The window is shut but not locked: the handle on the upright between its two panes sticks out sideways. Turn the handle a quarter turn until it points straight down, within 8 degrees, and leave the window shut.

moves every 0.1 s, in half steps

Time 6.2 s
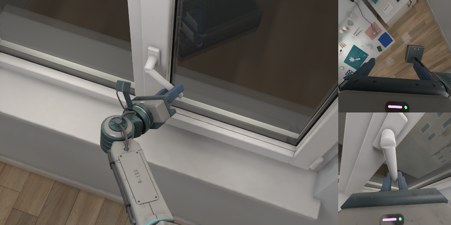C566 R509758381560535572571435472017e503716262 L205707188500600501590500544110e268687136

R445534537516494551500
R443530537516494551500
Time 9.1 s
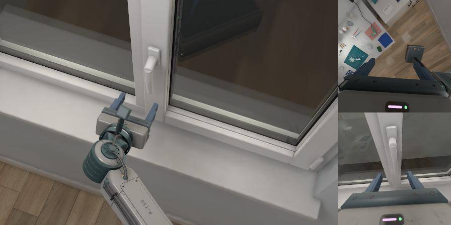C566 R487754369529547583595499467070e522728246 L204709191500600500590500544110e268687136

R483462435
R491478462
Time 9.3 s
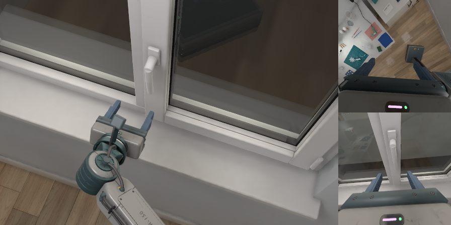C566 R484750361529547583595500467070e524731244 L204708190500600500590500544110e268687135

hold
R498496497
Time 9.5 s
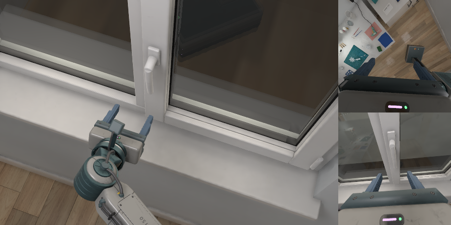C566 R484749359529547583595500467070e524731243 L205708190500600500590500544110e268687135

hold
hold
